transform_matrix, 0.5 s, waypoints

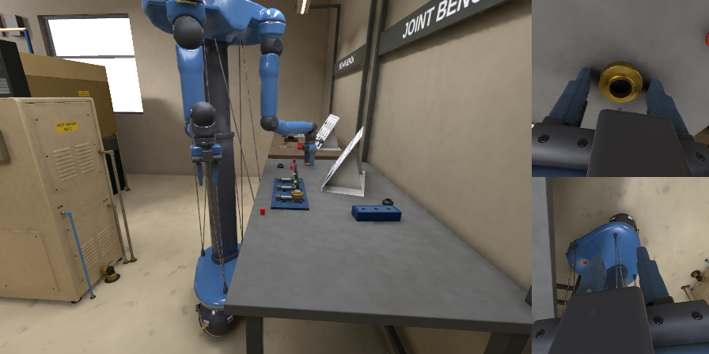R 364 -317 148, 0 0 -100, -34 -94 0, 38. L 109 517 20, 0 0 -100, -91 42 0, 66. Base. Camera 1101 -675 424, -73 61 -31, 64 77 0
right matrix: 0.939 -0.345 -0.001 0.364 -0.345 -0.939 -0.001 -0.317 -0.001 0.001 -1.000 0.148; gripper: 0.038
left matrix: -0.425 -0.905 -0.001 0.109 -0.905 0.425 -0.003 0.517 0.004 0.000 -1.000 0.020; gripper: 0.066
base: 0.000 0.000 0.000

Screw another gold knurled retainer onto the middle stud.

right matrix: 0.939 -0.345 -0.002 0.364 -0.345 -0.939 -0.001 -0.318 -0.001 0.001 -1.000 0.148
left matrix: -0.425 -0.905 -0.001 0.109 -0.905 0.425 0.000 0.517 0.000 0.001 -1.000 0.016; gripper: 0.011
